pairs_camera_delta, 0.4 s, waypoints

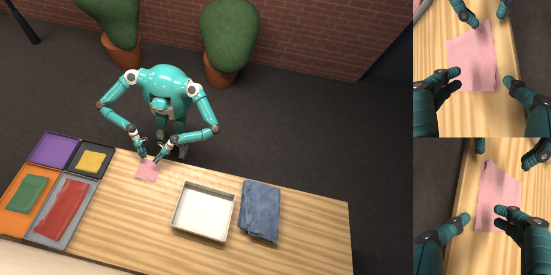R -482 135 1766, 34 86 38, 3 40 -92, 36, tips 0 -27 145, 12 26 146, -12 26 146. L -372 167 1737, -61 64 47, 31 -36 88, 65, tips 0 42 145, 12 -41 147, -12 -40 146. Base. Camera 2483, 5 -48 -87

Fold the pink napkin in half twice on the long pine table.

R: position x=+0 y=+0 z=+0 grip=+1 thumb thumb_x=+0 thumb_y=+0 thumb_z=+0 index index_x=+0 index_y=+0 index_z=+0 middle middle_x=+0 middle_y=+0 middle_z=+0 | L: position x=+5 y=+20 z=-17 rotation rx=+3.0 ry=+0.4 rz=-1.6 grip=+1 thumb thumb_x=+0 thumb_y=+1 thumb_z=+0 index index_x=+0 index_y=-1 index_z=+0 middle middle_x=+0 middle_y=-1 middle_z=+0 | base forward=+0 left=+0 turn_left=+0.0
